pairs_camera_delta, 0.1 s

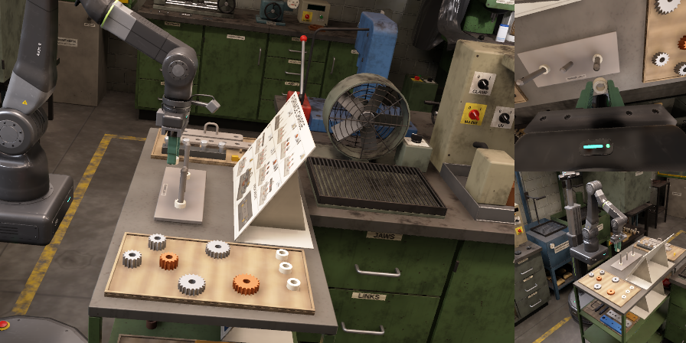R -205 -37 1444, -13 91 40, -6 40 -91, 27. Base. Camera 737, 13 -90 -41

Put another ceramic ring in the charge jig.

position x=+14 y=-11 z=+45 rotation rx=+0.8 ry=-2.7 rz=-1.0 grip=-8 | base forward=+0 left=+0 turn_left=+0.0
